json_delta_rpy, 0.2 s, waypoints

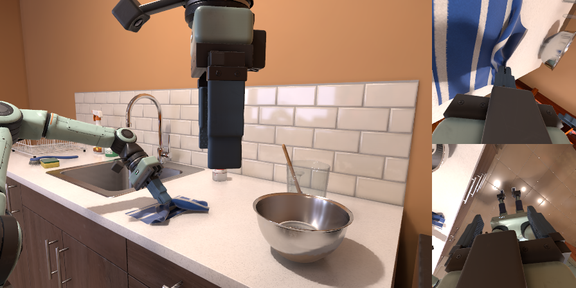R 296 24 273, 0 0 -100, 0 -100 0, 94. L 214 475 49, 57 -47 -68, 53 -43 73, 2. Camera 258 -250 317, 14 98 -15, 99 -14 1

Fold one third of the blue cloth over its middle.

{"right": {"position": {"x": 0.3, "y": 0.0, "z": -0.1}}, "left": {"position": {"x": -14.7, "y": 14.2, "z": -29.5}, "rotation": {"roll": -1.9, "pitch": -2.3, "yaw": -7.0}, "grip": 0.00}}
